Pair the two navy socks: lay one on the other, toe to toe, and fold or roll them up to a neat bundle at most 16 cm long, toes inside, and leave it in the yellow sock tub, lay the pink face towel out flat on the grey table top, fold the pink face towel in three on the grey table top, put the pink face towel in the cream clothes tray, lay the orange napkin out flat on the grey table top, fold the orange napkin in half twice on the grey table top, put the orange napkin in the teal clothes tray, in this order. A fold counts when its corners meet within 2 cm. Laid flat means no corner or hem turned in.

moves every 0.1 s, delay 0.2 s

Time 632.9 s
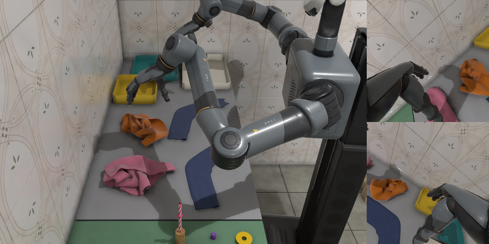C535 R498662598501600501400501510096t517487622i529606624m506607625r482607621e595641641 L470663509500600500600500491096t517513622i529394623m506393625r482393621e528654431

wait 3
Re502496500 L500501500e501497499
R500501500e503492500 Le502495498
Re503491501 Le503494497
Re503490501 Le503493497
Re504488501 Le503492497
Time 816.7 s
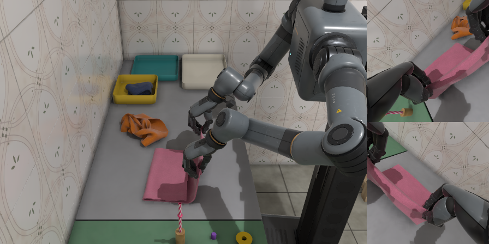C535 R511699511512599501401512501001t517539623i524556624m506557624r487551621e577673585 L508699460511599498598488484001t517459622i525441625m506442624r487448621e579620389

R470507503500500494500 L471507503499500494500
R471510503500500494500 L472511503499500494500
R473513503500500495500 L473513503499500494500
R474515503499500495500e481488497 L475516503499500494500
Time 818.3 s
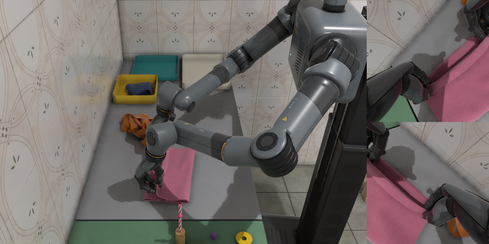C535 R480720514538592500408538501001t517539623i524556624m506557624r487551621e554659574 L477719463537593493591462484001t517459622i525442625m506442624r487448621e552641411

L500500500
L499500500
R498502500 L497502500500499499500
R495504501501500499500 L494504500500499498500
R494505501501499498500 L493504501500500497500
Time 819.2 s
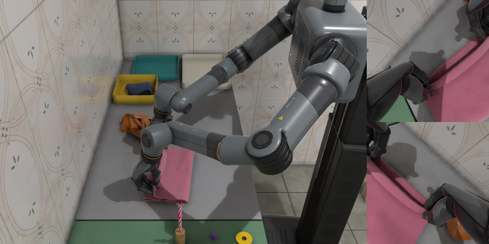C535 R478722514541591501409541500001t517539623i524556624m506557624r487551621e552657571 L474721463540591493590459485001t517459622i525442625m506442624r487448621e549642414

R500500501
hold
R499500500t503524489i499486494m500493497r500501500 Lt503478490i499516494m500507497r500499500
R498498500t501506497i500500499m500505500r499512501 L499499499t501495497i500502498m500495500r499488502
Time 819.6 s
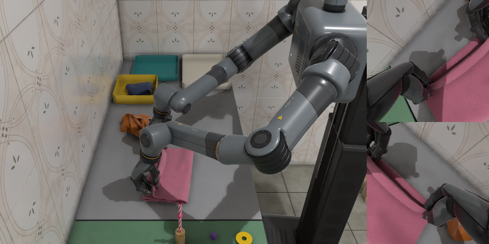C535 R478722515541591501409541500001t517539623i524556624m506557624r487551621e552657571 L474721463540591493590459485001t517459622i525442625m506442624r487448621e549642414

R497497500t499480502i502520501m500520501r498523501 L497497500t499521502i502483501m500480501r498476501
R496496501t499468502i503527501m500524501r497533500 L496496500500500501500t499533501i502474500m500475500r498473500
R496495501500500501500t499467501m500520500r498524499 L496496501t499535501i503474500m500479500
R496495500500501501500t500482499i501514499m500513499 L496496500501500501500t500519499i501485499m500488499r499490499
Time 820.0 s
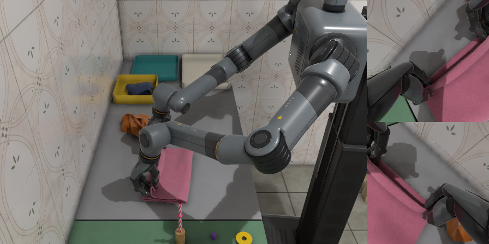C535 R477721515541591501409541500019t517532623i525566625m506568625r486567622e552657571 L473720463540591493590459486019t517467623i525434625m506431625r486432623e549642414

R496496500 L496495500t500506500i500495500m500495500r499493499
R496496500500500501500t500499500 L496496500500500501500
R496496501i500501500m500501500 L496496501i500501500
R497496501 L496497501500500501500
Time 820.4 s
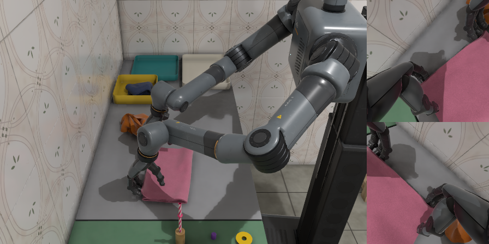C535 R475719515540592501408540501062t517507623i527585625m506586624r484586621e551656570 L471719463539592494591461485063t517493623i527413625m506414624r484416621e548641415

R498497501 L497498501
L499499500
L500499500
R500500500
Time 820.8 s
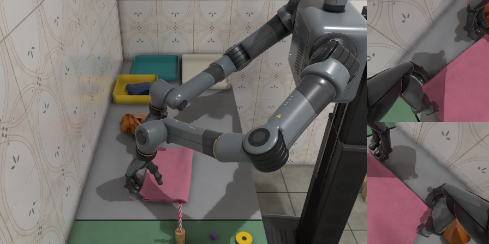C535 R474718515539592501408539501063t517507624i527586625m506586624r484586621e550655570 L469718463538592494591462485062t517493624i527414625m506414625r484414621e548641415

hold
R497499500500500501500 L498499501500500501500
R491497501499500504500 L492497501501501503500
R489493502499500506500 L489492501502502505500
R493487502500497508500 L493485500502504508500
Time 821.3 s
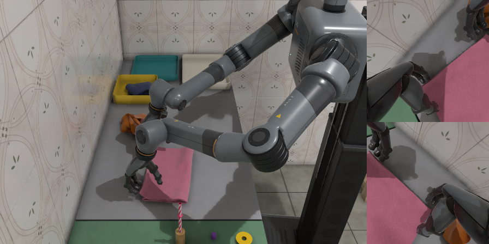C535 R473718515538592501408538501063t517507624i527586625m506586624r484586621e550655570 L469717463537593494592463485062t517493624i527414625m506414625r484414621e548641415

R499481503500495510500 L498479497502506510500e510489483
R502477505499493511500 L501476495502508510500
R504476507499492510500e507503527 L503476493503509509500
R506477508499491509500 L504478492503509509500
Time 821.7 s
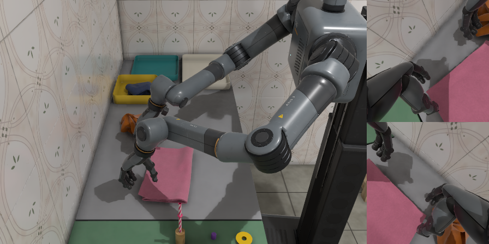C535 R470711516526597501403526496063t517507624i527586625m506586624r484586621e552656577 L465710462525597494594475477062t517493624i527414625m506414625r484414621e551637409

R509480510499491508500 L505480489503510508500
R513481512499490508500 L510481487504510507500
R516483513499491507500 L512482487504509507500
R516486511498492506500 L512486490503508506500
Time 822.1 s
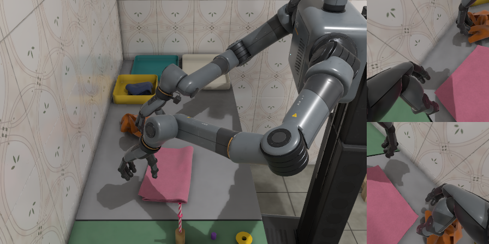C535 R472702520511599502402512482063t517507624i527586625m506586624r484586621e557658590 L467701458511599496592488463062t517493624i527414625m506414625r484414621e559631401

R512491508499494504500 L509492493502505504500
R505497504 L504497496
L500500499500501500500
hold
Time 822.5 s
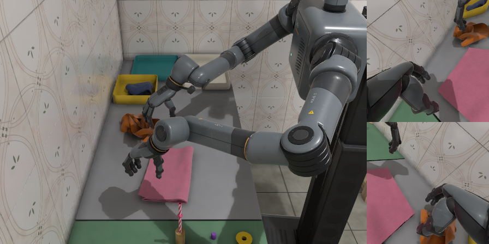C535 R478696524503600502404503472063t517507624i527586625m506586624r484586621e562659597 L472696455503600499589497454062t517493624i527414625m506414625r484414621e565626396

L500500500
R500501499t500503500i500495500m500496500r500496500 L500501501500499499500t500497500i500504500m500505500r500505500
R497504496500502499500t500504500m500495500r500495500 L498505504499497499500i500505500
R493510492500505497500i500495500m500495500 L495510508499495498500t500497500i500505500m500505500r500505500
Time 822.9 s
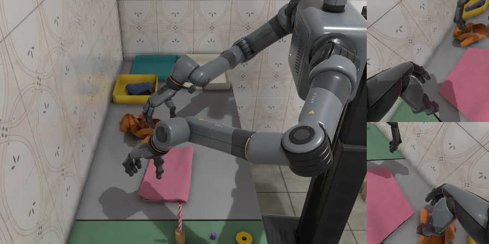C535 R477697524503600502404504472062t517507624i527585625m506586624r484585621e561659597 L471696455503600499589496454061t517492624i527415625m506415625r484415621e564626396

R490516488500507496500t500504500i500497500m500496500r500496500 L492516511499493497500t500497500i500504500m500504500r500503500
R490520487501508495500t500504500 L491520512499492496500t500497500
R491520488501508495500 L492522512498492496500t500496500
R493520489501508496500t500503500i500497500m500499500 L494522511498491496500t500499500i500501500
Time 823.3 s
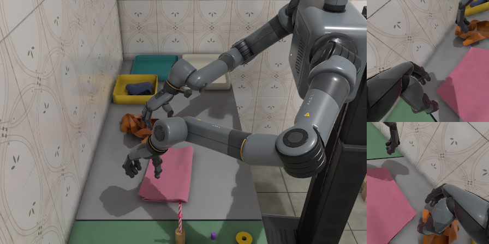C535 R475702520508600501402508479052t517511624i527580625m506580624r484580621e558659589 L469701458507600498592493461052t517489624i527420625m506420625r484420621e560633401

R494521490501509496500t500500499i500499500 L496522510498491496500t500495500i500503500m500502500
R495522492501509496500t500501500 L497522508498492496500t500501500i500501500m500500499
R497523493500508496500 L498522506499492497500t500499500i500499500m500499500
R499523494500507497500 L500523505499492497500m500499500
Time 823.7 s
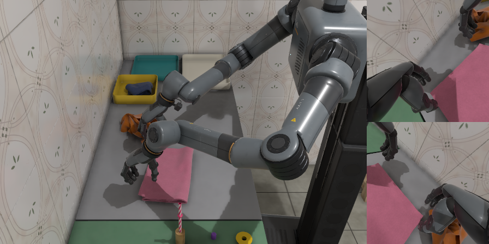C535 R472711516516599501402516492048t517514623i526578625m506579624r485579621e555659579 L467711463514599497595485473047t517485624i526423625m506422625r484420621e555641408

R501522496500506498500 L502523504499494498500e497510510
R502520497500504500500 L502520503499496500500
R502517498500503501500 L502516502500497501500
R502512499 L502512501
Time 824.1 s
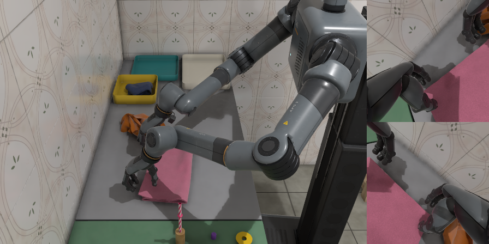C535 R471721514521598500402521502048t517515624i526579625m506579624r485579621e555660573 L467721465519598497597481484048t517486624i526421625m506421625r484420621e554646413

R501506500500501500500
hold
L500500500
hold
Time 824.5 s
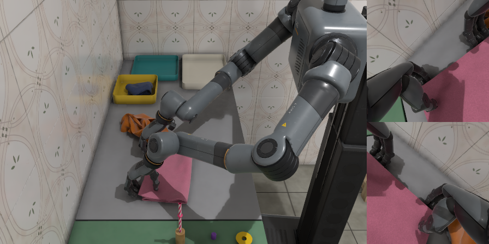C535 R472725513520598499402520505048t517515624i526579625m506579624r485579621e556661571 L467725465518598498597482485048t517486624i526421625m506421625r484420621e554647414

Rt500505500i500496500m500496500r500495500 L501500500t500495500i500505500m500504500r500504500
R502500500500500501500i500495500m500495500e500499504 L502500500500499501500m500505500r500505500
R504501500500500502500t500505500m500495500r500495500 L503501499t500495500i500505500m500505500r500505500
R504502500500500503500t500504500i500495500m500495500r500496500 L504501499500500502500t500495500i500504500m500505500r500505500
R503502500500500503500t500505499i500497500m500499500r500494500 L504501500t500495499m500501500r501506500
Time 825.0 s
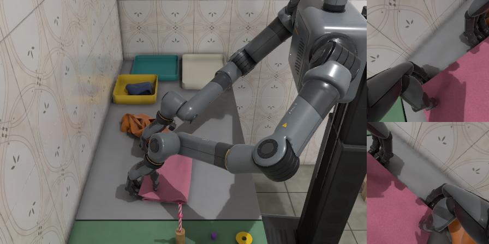C535 R473726513518598500402518505038t517520624i526574625m506574624r485574621e556661572 L468725465517599498598483486038t517481624i526426625m506426624r485425621e555648413

R504501500t501514497i499493499m500497499 L504501500500500502500t500499500i500501500m500501500r500501500
R503501500501500502500t501519496i499490498m500495499r500495500 L503501500t500497500i500502500m500501500r500503500
R502501500t501513497i499492498 Lt500494499i500504499m500503499r500504500
Rt500504499i500496499r500496500 Lt501491498i500506499m500504499r501506500
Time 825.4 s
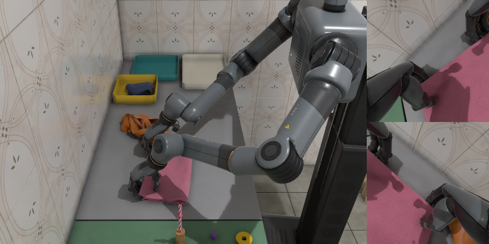C535 R474726513515599500401515505021t517531622i525567624m506570624r486568621e558663574 L469726465514599498598486486033t517478624i526428625m506428625r485429621e557648412

Rt500497501m500498500r500496500 Lt500494499
Rt499495502i500502501r500496500 Lt500498500i500501500m500501500r500503500
Rt500495502 Lr500502500
Rt500496501 Lt500501500r500502500
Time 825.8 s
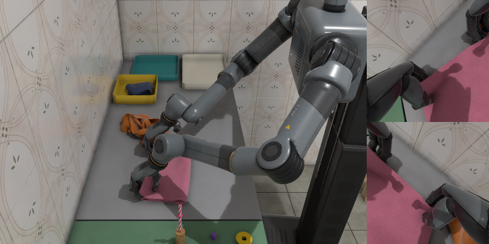C535 R474726513514599500401514505014t517534621i525563623m506567624r486564621e558663574 L469726465514599498598485486022t517471623i525434624m506431624r486435621e557648412

Rt500497501m500500501r500498500 Lm500501500
Rt500497501 Lt500501500r500501500
Rt500497501i500501501 Lt500502501m500501501
R501499500500500502500 L501499500501500503500m500500501
R501499500500500505500 L502498500501500505500
R502498501500499506500m500499500r500499500 L503497499501500506500m500501500r500501500
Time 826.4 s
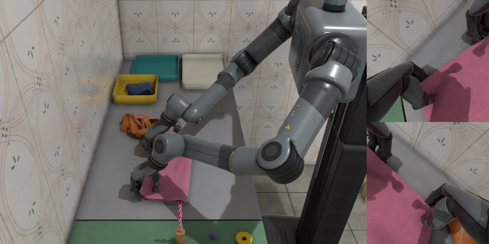C535 R474726513513599500401513505020t517530623i525566625m506567624r486561621e558663574 L469726465513599498598487486024t517473623i525433624m506432625r486437621e558648412

R502497501500500506500i500499500 L502497499501501507500
R502498500500500506500 L502498500501501507500
R502499499500500506500t499499500 L502498500502500506500r500501500
R501499499500500504500 L501498500501500504500
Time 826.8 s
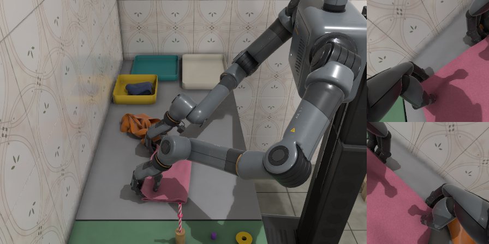C535 R475725513505600500400504504020t518529623i525565625m506566624r486560621e561665577 L470725465503600499599497485024t517473624i525433624m506433625r486437621e562650410

hold
hold
Li500500501
Rt500502500i500499500 Lt500498500i500501501
R501499500t501510498i500495499m500497499 L502500500t501489497i499506499m500503499
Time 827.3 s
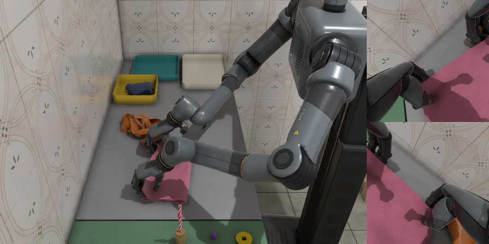C535 R475725513501600500400501504020t517529623i525565625m506566624r486560621e562665577 L470724465500600500599500485024t517474624i525433624m506433625r486438621e564650409

Rt502520494i499489497m500494498 L503499499t502479493i499512496m500507498r500501500
R501499501t503527489i499485494m500491497r500499500 L503499499t503472489i499517494m500510497
R502499501i499487495m500492498r500498500 L503499500i499512496r500502500
Rt502517493 L502500500t502486494i499510497
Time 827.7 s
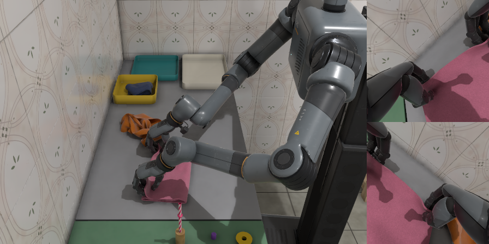C535 R475725513501600500400501504001t518542620i525558623m506560623r486560621e562665578 L471724465500600500599500485001t518458619i525441622m506439623r486439621e564650408

Rr500498500 Lt502486494i499511496m500503499r500503500
Rt502517493i499487496m500496499r500498500 Lt502485494i499512496m500504499
Rt502517492i499486495m500495498r500497500 Li499513496r500503500
Rt502518492i499485495m500494498 Lt503485493m500505499
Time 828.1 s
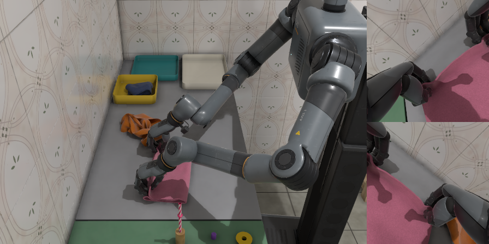C535 R475725513501600500400501504000t518543620i525559623m506558623r487557621e562666578 L471724465500600500599500485000t517456619i525441623m506442622r486442621e565650408

Rr500498500 Lt503484493i499515495m500505499r500502500
Rm500494498 Lm500505499r500502500
Rt503519491i499484494m500493498r500498500 Lt503482492i499515495m500505498r500502500
Lm500506498r500502500
Rt503520491 Li499516494r500502500
R500500500i499484494m500493497r500499500 Lt503481491m500507498
Rt503521490 Li499516494
R501498500r500499500 L501498500t503480491r500501500
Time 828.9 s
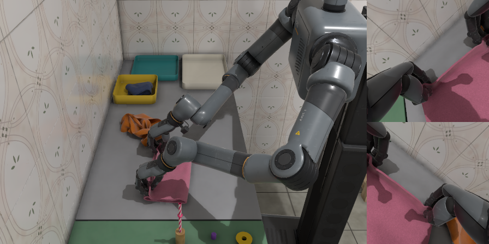C535 R475724513501600500400501504000t518543621i524558624m506557624r487553621e562666578 L471724465500600500599500485000t517456621i524442624m506444624r487446621e565650408

R503493500500500499500i499483493m500492497 L502493499500500499500i499517494m500507497r500501500
R506487500501500498500 L505488498500500497500t503479490i499517493r500502500
R509481500501500497500t503522490r500499500 L509482499499500496500
R511478500500500496500 L513479499499500496500m500507497
R513477500500500496500e500498508 L514478499499500496500i499517493e501483488
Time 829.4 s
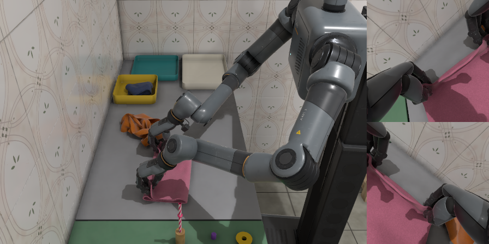C535 R477721513503600501400503504000t518543621i524557624m506556624r487553621e562665579 L473720464502600500599498485000t517457621i524442625m506444624r487448621e565647406

R516478499500500497500 L516479498
R517480498500500498500t503522489i499482493m500492496r500499500 L517481498500500498500t503478490m500507497
R519483498500500498500 L519483497500500497500
R520485498 L519483497
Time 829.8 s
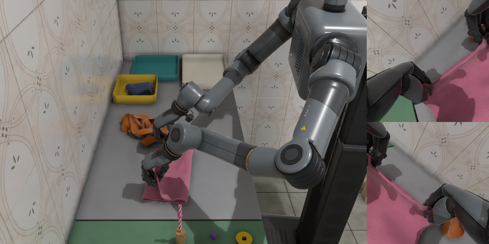C535 R484710512508600500400508504000t518543621i524558625m506557624r487552621e563666582 L480710464507600499599493485000t517457621i524442625m506445624r487449621e567641401

R522487498t503523489 L521485498i499518492r500501500
R523488498500500499500m500491496 L522488498t503478489m500508496
R522490498e506503505 L521490498
R518493498 L518492498
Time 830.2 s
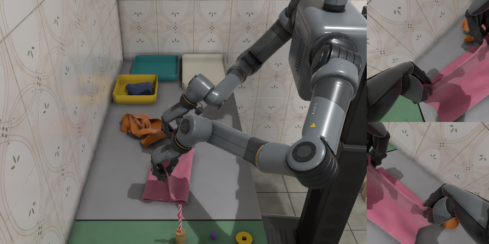C535 R492705512509600500400508504000t517543622i524557625m506557624r487551621e567668584 L488704463508600499599492485000t517456621i524442625m506444624r487449621e572635396

R512496498 L512495499
R506498499 L506498499
hold
hold
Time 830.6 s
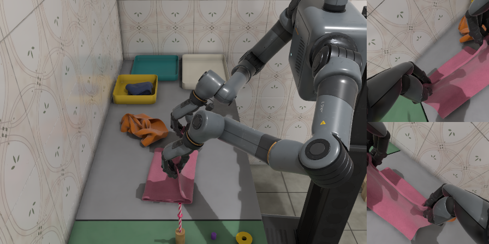C535 R499702511509600500401509505000t517543622i524557625m506556624r487551621e569668586 L495702462508600499599491485000t517456621i524442625m506444624r487449621e575632393

hold
hold
hold
R494503501500500499500 L494503501499500499500
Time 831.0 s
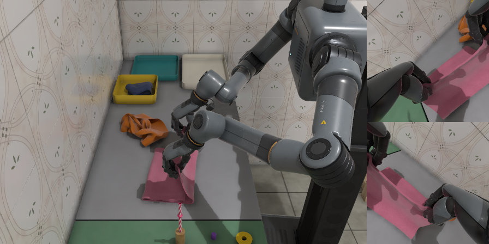C535 R499702511509600500401509504000t517543622i524557625m506556624r487551621e569668586 L495702462509600499599491485000t517456621i524442625m506444624r487449621e575632393

R487506501500500498500 L487506502499500498500
R481510502500500497500 L482511502500500497500
R478513503500500497500 L479514503500500496500
R478515502500500496500 L479515503499500496500
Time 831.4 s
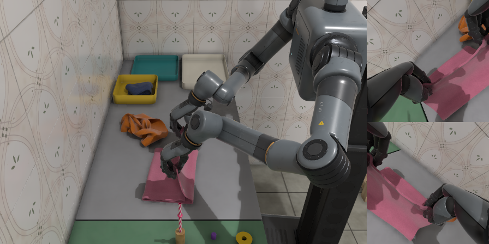C535 R496704511511599500401511504000t517543622i524557625m506556624r487551621e566667584 L492703463511599498598489485000t517456621i524442625m506444624r487449621e571635396

R479516502500500496500 L480516503499500496500e481509514
R480518502500500496500 L481519502499500496500
R481520501499500496500 L483521502499500496500
R483522502499500495500 L485522502499500495500
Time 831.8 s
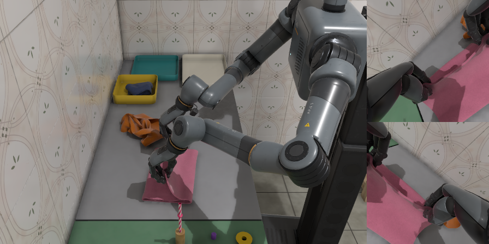C535 R486711512518598501402518504000t517543622i524557625m506556624r487551621e562665580 L483710464517598497597482485000t517456621i524442625m506445624r487449621e563640402

R485522502500500495500 L487522501499500495500
R488519502500500496500 L490520500499500496500
R492515501499500498500 L493515500500500498500
R496508500 L496508500
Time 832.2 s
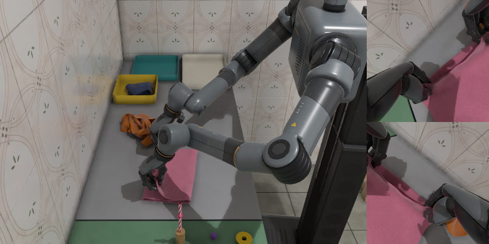C535 R479721513526597500404526504000t517543622i524557625m506556624r487551621e558662574 L476721464526597496595474486000t517456621i524442625m506445624r487449621e557644409

R500502500500500500500
hold
hold
hold
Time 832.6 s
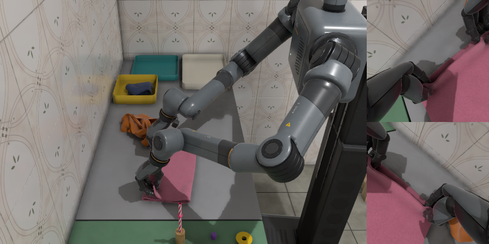C535 R478723513527596500404527504000t517543622i524557625m506556624r487551621e557662573 L475723464526596496595474486000t517456621i524442625m506445624r487449621e556645410

hold
R498501501 L500499500499500499500
R497501501500500499500 L499499500
R496500501 L498499500
R496500501 L498500500500500499500
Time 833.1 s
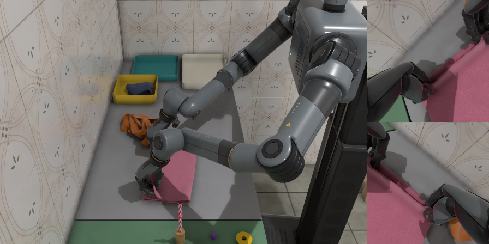C535 R478723513527596500404527504000t517543622i524557625m506556624r487551621e557662572 L475723464527596496595473486000t517456621i524442625m506445624r487449621e556645411

hold
R499500500
L500499500
hold
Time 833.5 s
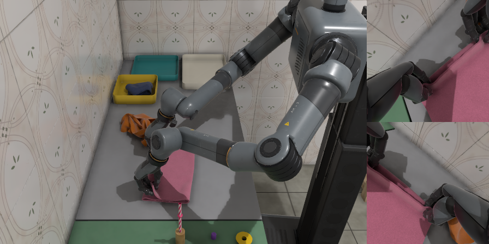C535 R476723513528596500404528504000t517543622i524557625m506556624r487551621e556661572 L475723464528596496595472486000t517456621i524442625m506445624r487449621e555645411

hold
hold
R499499501t502519491i499486494m500495497r500503500 L498499500t503483492i499514495m500505498r500497501
R498498502t500499499i500502499m500508500r499512501 L497498500500500501500t501503499i500498499m500491500r499488502
R496497502500500501500t499475502i502516500m500522500r497530501 L495497501t500527503i502480501m500478501r497470501
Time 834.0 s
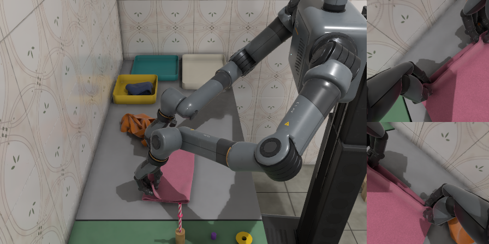C535 R476723513528596500404528504000t517543622i524557625m506557624r487552621e556661572 L474722464528596496595472486000t517456621i524442625m506444624r487448621e555645411

R496496502t500467502i502521500m500526500r497531500 L495497501500500501500t500534503i502475500m500474501r497469499
R496496501499500501500t500467501i502522500r498521499 L495496501500500502500t500532502i502476500
R496496500t500483500i501515500m500511500r499509498 L495496501t500516500i501488499m500489500
R496496500500500501500 L495497501501500501500
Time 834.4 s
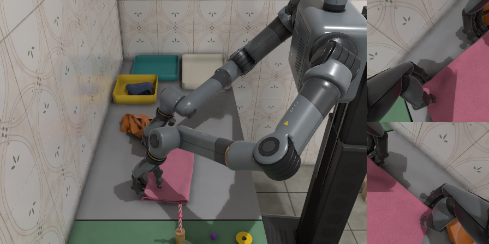C535 R474722514526596499404526504053t517511624i527580625m506582624r484584622e556660572 L472721464525597496596474486055t517489624i527417625m506419625r484416621e554645412

R497497500t500499500 L496497501501500501500
R498498500500500501500 L498499500
R500499500 Li500501500
L500500500
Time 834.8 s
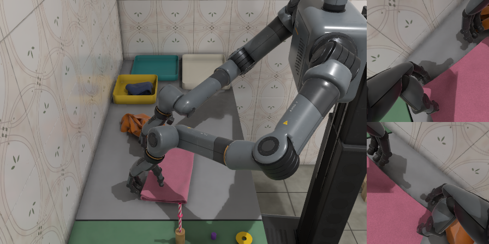C535 R473721514525597499403525504061t517508623i527585625m506585624r484585621e555660572 L470720465524597496596475486060t517492624i527415625m506415625r484415621e554645412

hold
L500499500
R501498501500501501500e500500505 L501497499500499502500
R502495502500501503500 L501493497500499504500
R504494503500501506500 L503491496501499505500
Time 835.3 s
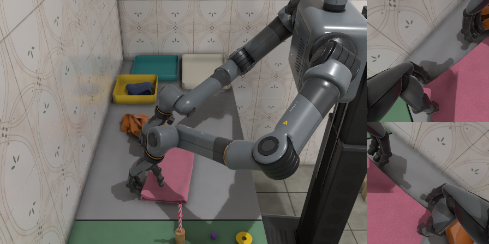C535 R473721514525597499403525504061t517508623i527585625m506585624r484585621e555660573 L470720465524597496596476486060t517492624i527415625m506415625r484415621e554645412

R507494504501501506500 L505490495501499506500
R510496504501501504500 L508494494501499504500
R512496502500501502500 L509497494500499502500
R513499503 L508499494
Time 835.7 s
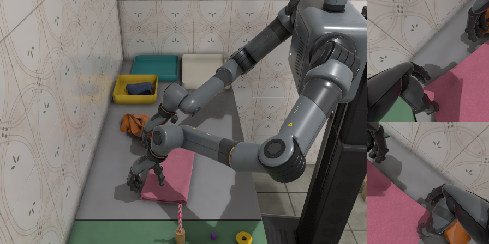C535 R475718515517598500402517506061t517508623i527585625m506585624r484585621e558663577 L472716463517599498598483487060t517492624i527415625m506415625r484415621e559644407

R511500502 L508500495500500500500
R508504501 L506505498
R506508500 L504510499e501501500
R504511500 L502513500
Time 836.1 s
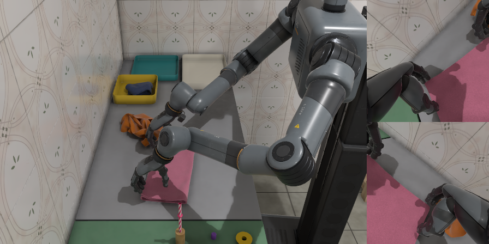C535 R480718516516599499402516507061t517508623i527585625m506585624r484585621e562665580 L475716460515599498598484488060t517492624i527415625m506415625r484415621e562643405

R501512500 L500513500
R500510500 L501512501
R500508500 L501508500
L501504500
